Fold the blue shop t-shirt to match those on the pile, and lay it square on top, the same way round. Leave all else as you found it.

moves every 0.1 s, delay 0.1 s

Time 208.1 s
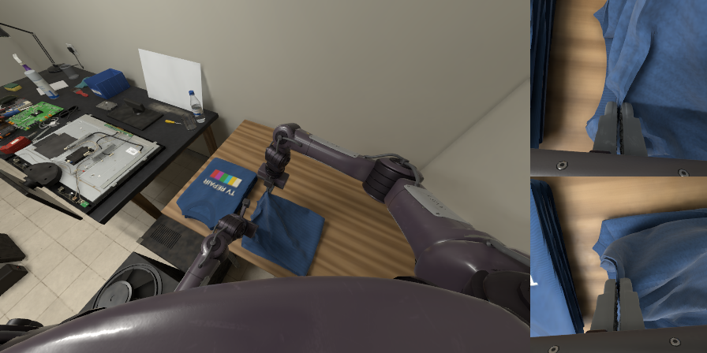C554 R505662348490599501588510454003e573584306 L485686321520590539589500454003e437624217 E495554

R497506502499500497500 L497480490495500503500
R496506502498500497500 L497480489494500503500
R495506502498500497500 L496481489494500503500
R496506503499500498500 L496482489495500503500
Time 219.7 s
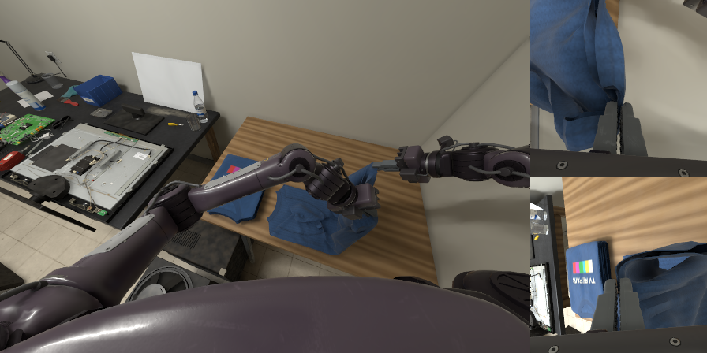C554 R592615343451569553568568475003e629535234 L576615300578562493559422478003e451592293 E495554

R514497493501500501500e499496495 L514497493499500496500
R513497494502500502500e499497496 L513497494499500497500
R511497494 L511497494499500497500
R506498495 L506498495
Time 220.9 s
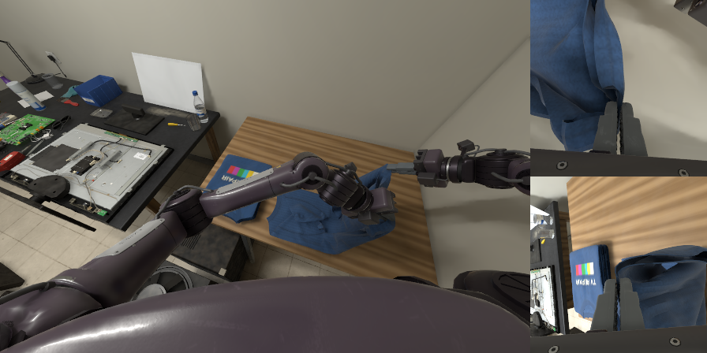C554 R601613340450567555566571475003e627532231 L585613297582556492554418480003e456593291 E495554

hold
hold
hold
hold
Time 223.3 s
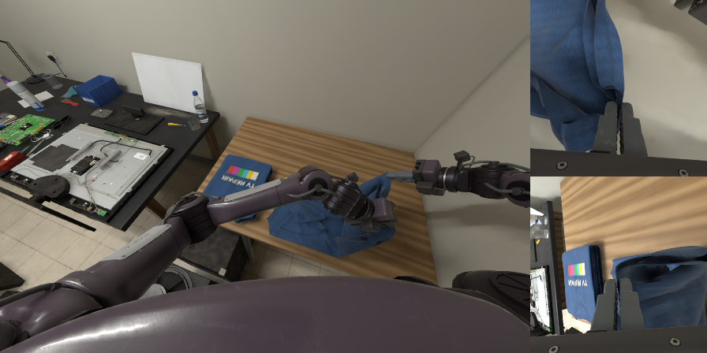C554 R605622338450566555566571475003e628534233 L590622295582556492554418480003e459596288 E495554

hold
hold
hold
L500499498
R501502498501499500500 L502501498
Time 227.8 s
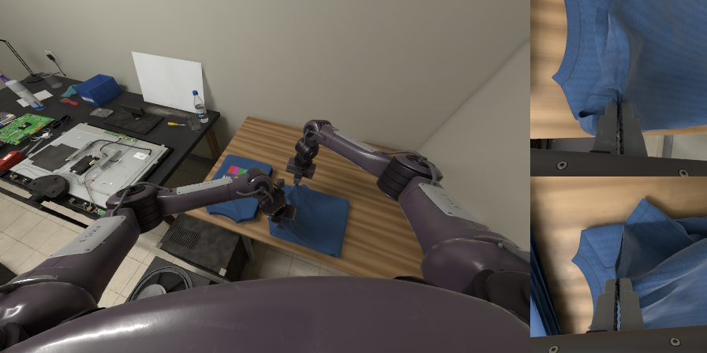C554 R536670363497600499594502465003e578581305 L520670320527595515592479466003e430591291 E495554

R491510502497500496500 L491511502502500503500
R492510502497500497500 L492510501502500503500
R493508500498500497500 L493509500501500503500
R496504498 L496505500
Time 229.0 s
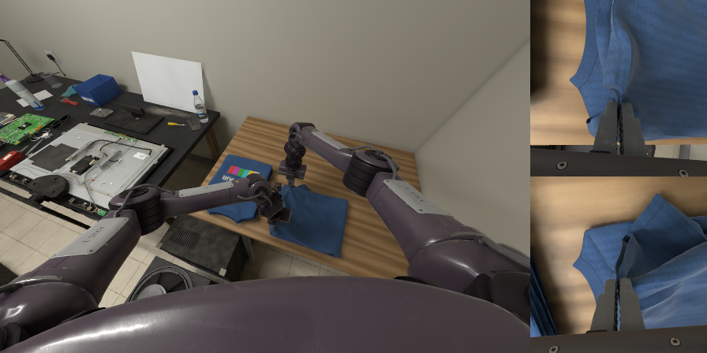C554 R531677365504600493594494466003e560581309 L516677322521596518593486466003e430592291 E495554

hold
hold
R500495494500499499500 L499500499501500499500
R501491491500499498500 L499502499502499499500
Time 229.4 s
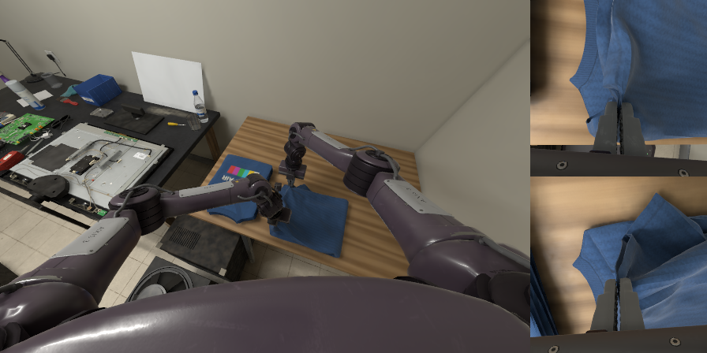C554 R531677365504600493594494466003e560581309 L516677322521596518593486466003e430592291 E495554

R502488490501500497500 L500503498503499499500
R503487488501500496500 L500502499503500499500
R503486487501500496500 L500503499503500499500
R502485487501500496500e508492502 L500504499503499499500
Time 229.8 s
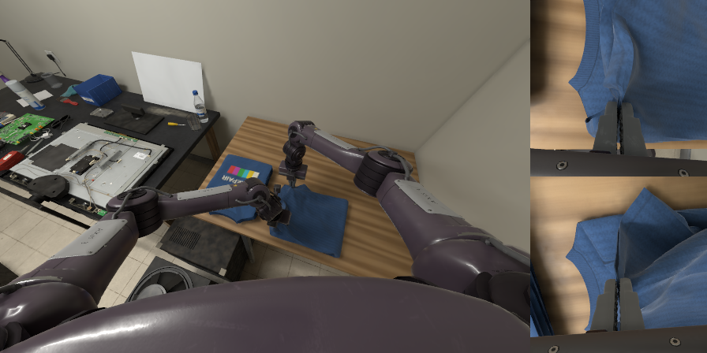C554 R533672361509599494594489466003e566580308 L516678322523595522593486466003e429593290 E495554

R502484486501500495500e507486504 L500504499504499499500
R502482485501499495500e506481506 L500503499504500499500
R502482485501499495500e504478507 L500504499504500498500
R502483485501500495500e502476507 L500504499504499498500
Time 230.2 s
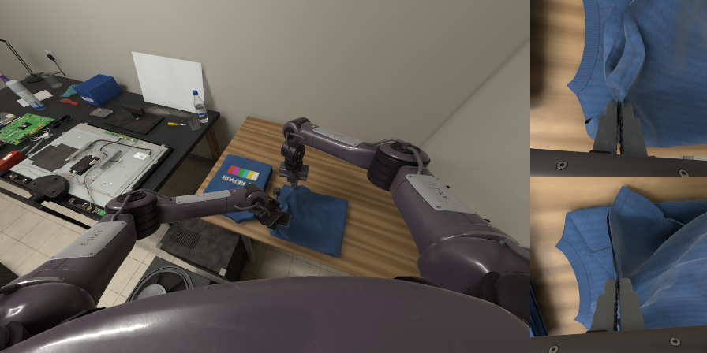C554 R533665355516599497593484467003e572575309 L517680322524593527593486466003e428594289 E495554

R503484485500500495500e500477506 L500504499504499499500
R503484486500500496500e498479506 L500504499504500499500
R503485488501500496500e499482504 L500503499503500499500
R502487489501500496500e496483504 L500503499503499499500
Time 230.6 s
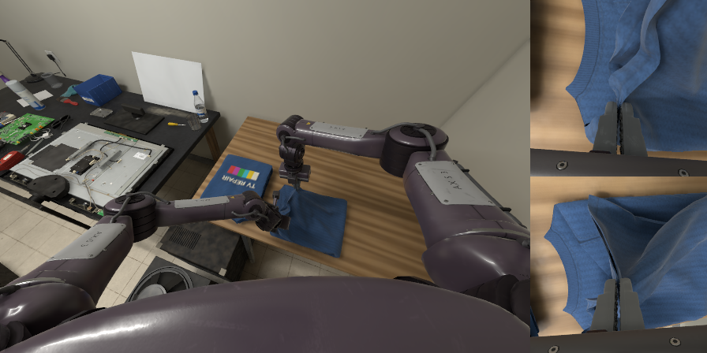C554 R535659350522598498592479467003e574565312 L517682322525591532593486466003e426594288 E495554

R501489490500499497500e496485503 L501503499503499499500
R501491491500499497500e494488503 L500502499502500499500
R501494495
hold
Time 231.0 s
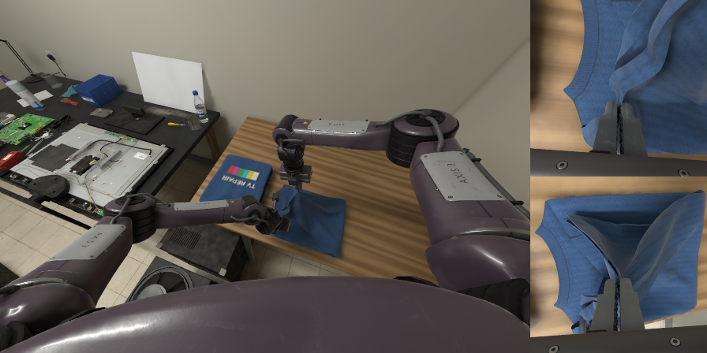C554 R536655346527596499591474467003e574558313 L517684322526590535593486466003e426595288 E495554

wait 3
L500499499
hold
R500500499 L500499500
hold
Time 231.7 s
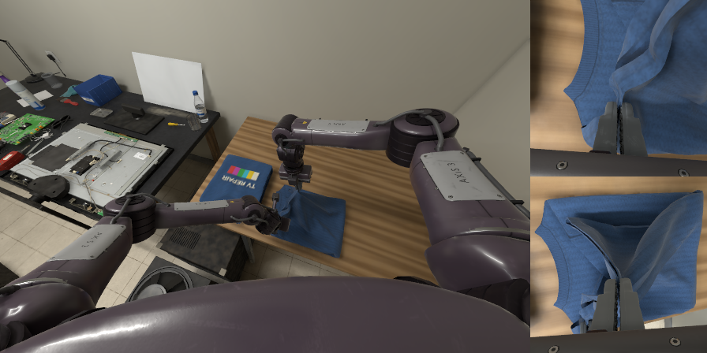C554 R536654346527596499591474467003e574558313 L517684322527590535593486466003e426595288 E495554

L500499499
hold
hold
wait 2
R499499495498501502500 L499499496
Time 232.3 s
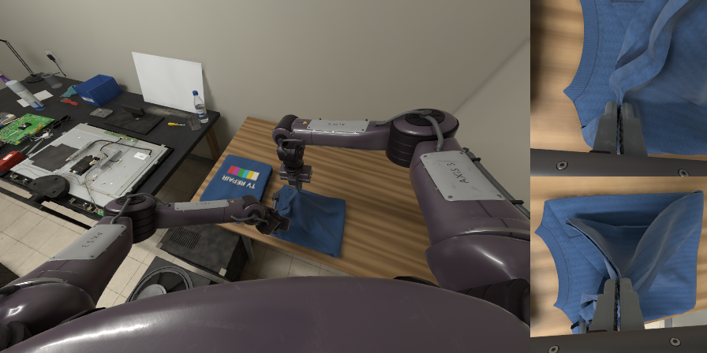C554 R536655346527596499591474467003e574558313 L517684323527590535593486466003e426595288 E495554

R499499491496501505500e506497499 L498499494
R500499487495502508500e512493498 L498499492
R499499485493502509500e512491497 L498498491
R499499483492502510500e512491497 L499498490
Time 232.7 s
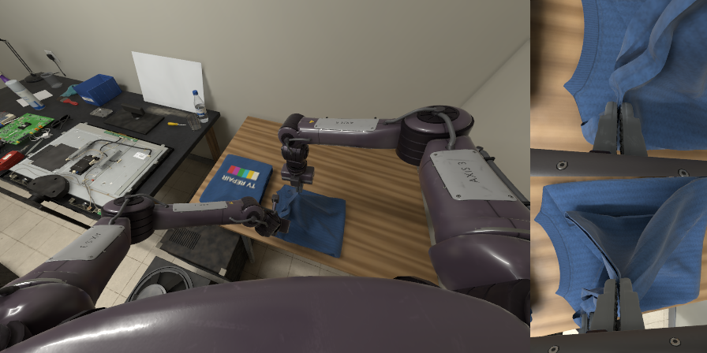C554 R536654343520598494592479467003e578556312 L517683321527590535593486466003e425595287 E495554

R499499483492502510500 L498499491
R499499484492502510500 L497499491
R499499485492502509500 L498498491
R499498487494502508500 L498498492
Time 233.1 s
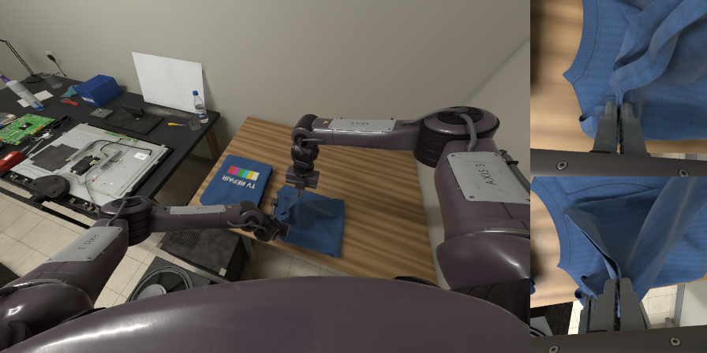C554 R535655337505598481593488466003e585555310 L516683317526590535593486466003e423596286 E495554

R499499489495501506500 L498499493
R499499493497500504500 L499499495
hold
L499500499
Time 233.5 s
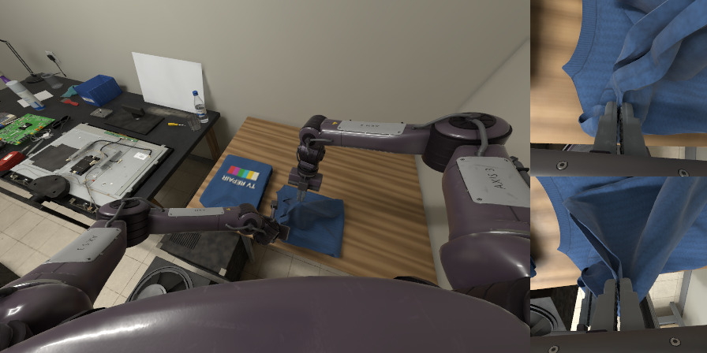C554 R535655333496596474594495465003e589556308 L516683314526590535593486466003e422596286 E495554

hold
hold
R498503499 L499499499
R496508500501500499500
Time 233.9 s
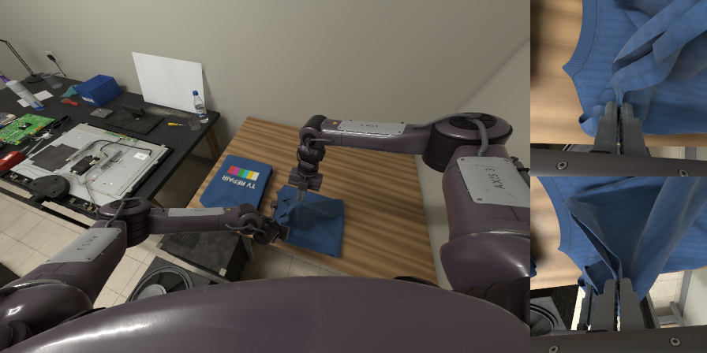C554 R535655333496596474594495465003e589556307 L516683314527590535593486466003e422596286 E495554

R495511501 L499499500499500500500
R495512502502500499500 L499499501
R494514503 L499499501499500501500
R493515504502500500500 L499499501498501501500
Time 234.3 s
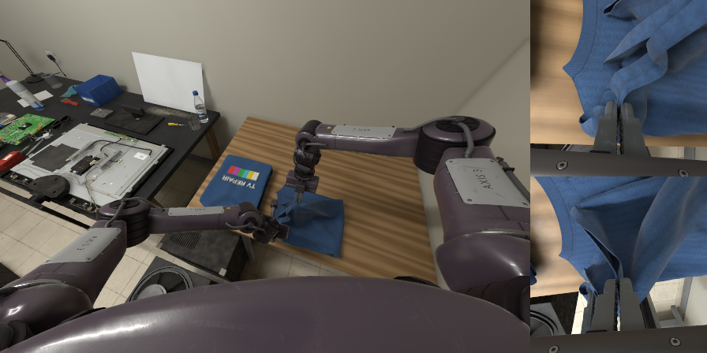C554 R533660334497597476594494465003e587559308 L516683315526590534593486466003e422596286 E495554

R494516507503500499500 L499499502498501501500
R494517510503500498500 L499498502498500501500
R494517515503500498500 L499498504497500502500
R494517520504500498500 L499498505496500502500
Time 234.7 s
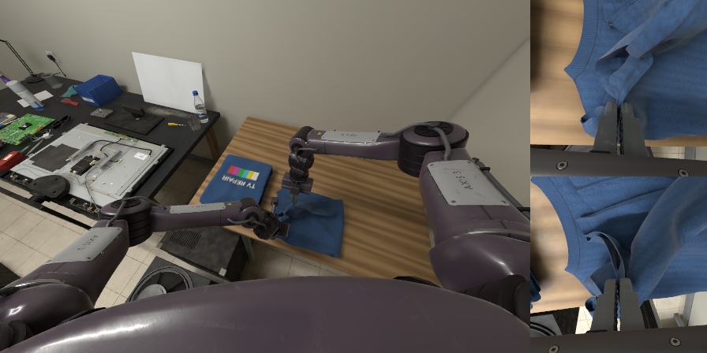C554 R531668338499598479594494465003e581563310 L515683316525592531593486466003e423596286 E495554

R495516524504500498500 L499497505496501502500
R497515525504500498500e471507505 L499497505497501503500e509496507
R499512524504500498500 L500496504497500503500
R500508523505499498500 L499497504497500502500
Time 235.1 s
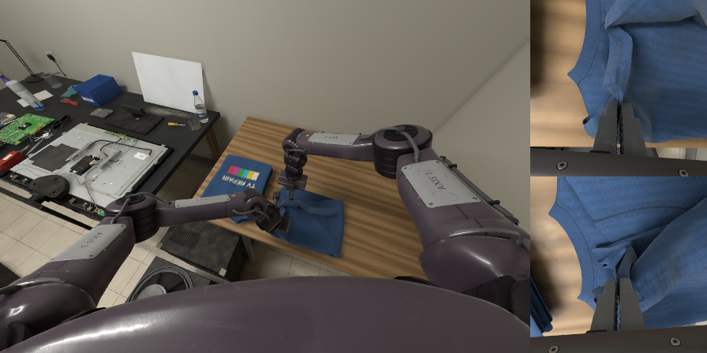C554 R529675349502599484593492465003e570566312 L515682319522594525593488466003e427595288 E495554

R501506520504499498500 L500497503497501502500
R502505519504500498500 L499497503497501502500
R502504517503500498500 L499497503497500502500
R502504514503500498500 L499498503497500502500
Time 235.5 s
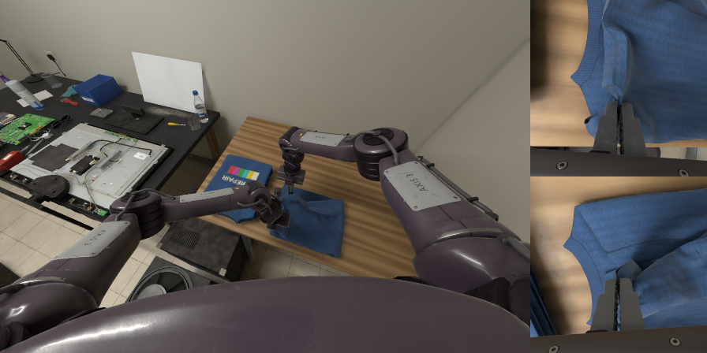C554 R530678358504599489593492465003e562569313 L515681320520596521593489465003e430594289 E495554

R502502512 L500497502
R503501510502500499500 L499497502499500501500
R501500505
R500499500 L500499499
